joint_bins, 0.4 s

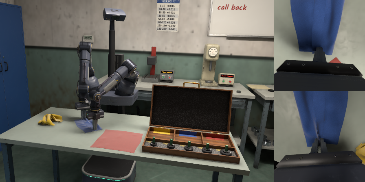R joints -35 58 -25 109 3 23 -27, 418 -79 14, 2 -1 -100, 70 -71 2, 7. L joints 1 68 21 72 -50 54 -94, 573 73 14, 2 -2 -100, -70 72 -3, 0. Torso joints 597. Base. Camera 1917 612 636, -95 -18 -24, -20 98 3

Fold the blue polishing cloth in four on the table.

128 128 128 128 128 128 128 17 128 127 129 128 129 130 127 32 128 128 128 128
